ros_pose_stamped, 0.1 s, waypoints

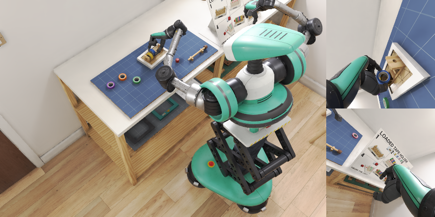R 434 -279 1032, 0 -21 -98, 100 0 1, 28, tips 15 17 125, 15 76 125, 6 44 74, -10 40 66, -21 39 59. L 661 219 866, -21 65 -73, -95 -31 0, 26, tips 15 -17 124, 15 -71 126, 7 -45 65, -10 -42 57, -21 -41 53. Base. Camera -451 776 2105, 49 -27 -83, -51 -86 -2
right_pose: {position: {x: 0.4342, y: -0.2787, z: 1.0322}, orientation: {x: 0.705, y: 0.702, z: -0.072, w: 0.076}}
right_gripper: {position: 0.0279}
right_thumb: {thumb_x: 0.0149, thumb_y: 0.0170, thumb_z: 0.1246}
right_index: {index_x: 0.0151, index_y: 0.0760, index_z: 0.1253}
right_middle: {middle_x: 0.0065, middle_y: 0.0438, middle_z: 0.0738}
right_ring: {ring_x: -0.0098, ring_y: 0.0404, ring_z: 0.0656}
right_little: {little_x: -0.0214, little_y: 0.0390, little_z: 0.0595}
left_pose: {position: {x: 0.6608, y: 0.2186, z: 0.8659}, orientation: {x: -0.752, y: 0.548, z: 0.297, w: 0.216}}
left_gripper: {position: 0.0260}
left_thumb: {thumb_x: 0.0151, thumb_y: -0.0171, thumb_z: 0.1243}
left_index: {index_x: 0.0149, index_y: -0.0713, index_z: 0.1255}
left_middle: {middle_x: 0.0067, middle_y: -0.0450, middle_z: 0.0651}
left_ring: {ring_x: -0.0099, ring_y: -0.0424, ring_z: 0.0574}
left_little: {little_x: -0.0214, little_y: -0.0408, little_z: 0.0526}
base: {forward: 0.0000, left: 0.0000, turn_left: 0.000}

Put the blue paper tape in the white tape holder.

right_pose: {position: {x: 0.4338, y: -0.2787, z: 1.0324}, orientation: {x: 0.703, y: 0.703, z: -0.078, w: 0.078}}
right_gripper: {position: 0.0272}
right_thumb: {thumb_x: 0.0150, thumb_y: 0.0170, thumb_z: 0.1246}
right_index: {index_x: 0.0147, index_y: 0.0760, index_z: 0.1262}
right_middle: {middle_x: 0.0065, middle_y: 0.0438, middle_z: 0.0732}
right_ring: {ring_x: -0.0099, ring_y: 0.0404, ring_z: 0.0653}
right_little: {little_x: -0.0207, little_y: 0.0393, little_z: 0.0594}
left_pose: {position: {x: 0.6617, y: 0.2202, z: 0.8659}, orientation: {x: -0.752, y: 0.548, z: 0.296, w: 0.216}}
left_gripper: {position: 0.0102}
left_thumb: {thumb_x: 0.0153, thumb_y: -0.0239, thumb_z: 0.1234}
left_index: {index_x: 0.0157, index_y: -0.0650, index_z: 0.1244}
left_middle: {middle_x: 0.0067, middle_y: -0.0449, middle_z: 0.0652}
left_ring: {ring_x: -0.0102, ring_y: -0.0430, ring_z: 0.0564}
left_little: {little_x: -0.0210, little_y: -0.0408, little_z: 0.0528}
base: {forward: -0.0002, left: -0.0001, turn_left: -0.001}
